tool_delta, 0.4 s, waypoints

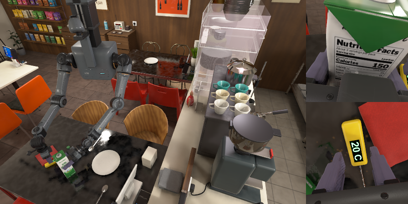R -821 1156 744, 1 100 0, -57 1 82, 44. L -660 1083 657, -68 26 -68, -71 0 71, 72. Base. Camera 1212, -2 63 77, 100 3 0

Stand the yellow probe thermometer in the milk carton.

R497497538 L500500500500500500495 B500500500
